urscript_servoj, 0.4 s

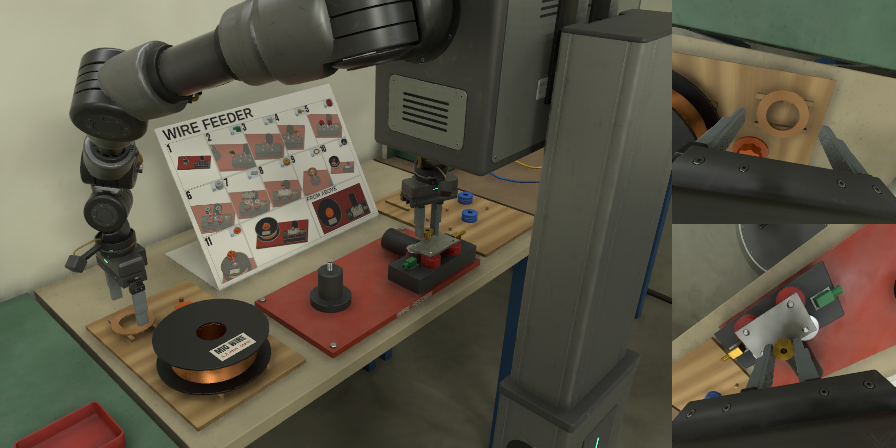R joints 71 24 -124 118 -59 -34 -163, 318 -193 104, 0 0 -100, 31 95 0, 26. L joints 72 26 -127 53 -43 12 -145, 574 373 57, 0 0 -100, 100 -3 0, 102. Torso joints 940. Base. Camera -414 755 731, 65 -61 -46, -69 -73 -1
servoj([1.2391, 0.4240, -2.1662, 2.0570, -1.0268, -0.5988, -2.8418]) # right
rq_move(194) # right
servoj([1.2612, 0.4569, -2.2253, 0.9178, -0.7592, 0.2012, -2.5311]) # left
rq_move(19) # left
set_torso([0.940])
set_base([0.000, 0.000, 0.0000])

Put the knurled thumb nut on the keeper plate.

servoj([1.2368, 0.4185, -2.1708, 2.0504, -1.0214, -0.5985, -2.9008]) # right
rq_move(255) # right
servoj([1.2613, 0.4576, -2.2251, 0.9186, -0.7588, 0.2008, -2.5311]) # left
